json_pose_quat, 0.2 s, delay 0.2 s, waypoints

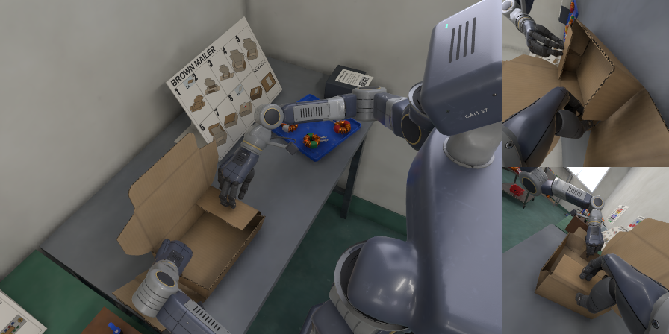R 474 -24 89, 6 30 -95, 16 94 30, 31, tips 15 26 124, 24 69 125, 6 75 127, -10 40 66, -21 39 60. L 542 199 36, 52 -2 -85, 0 100 -2, 0, tips 16 -40 124, 17 -51 124, 6 -45 62, -10 -43 56, -22 -42 51. Base. Camera 105 477 922, 35 -56 -75, -88 -47 -6
{"right": {"position": [0.474, -0.024, 0.089], "rotation": [0.018, 0.084, 0.985, 0.153], "gripper": 0.031, "thumb": [0.015, 0.026, 0.124], "index": [0.024, 0.069, 0.125], "middle": [0.006, 0.075, 0.127], "ring": [-0.010, 0.040, 0.066], "little": [-0.021, 0.039, 0.060]}, "left": {"position": [0.542, 0.199, 0.036], "rotation": [0.271, -0.005, 0.963, -0.010], "gripper": 0.000, "thumb": [0.016, -0.040, 0.124], "index": [0.017, -0.051, 0.124], "middle": [0.006, -0.045, 0.062], "ring": [-0.010, -0.043, 0.056], "little": [-0.022, -0.042, 0.051]}, "base": [0.000, 0.000, 0.000]}

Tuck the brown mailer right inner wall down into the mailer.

{"right": {"position": [0.473, -0.026, 0.074], "rotation": [0.020, 0.084, 0.975, 0.205], "gripper": 0.016, "thumb": [0.015, 0.026, 0.125], "index": [0.023, 0.067, 0.125], "middle": [0.006, 0.064, 0.125]}, "left": {"position": [0.542, 0.199, 0.027], "rotation": [0.264, -0.003, 0.964, -0.009], "thumb": [0.021, -0.079, 0.101], "index": [0.026, -0.016, 0.100], "middle": [0.006, -0.044, 0.063]}, "base": [0.000, 0.000, -0.002]}
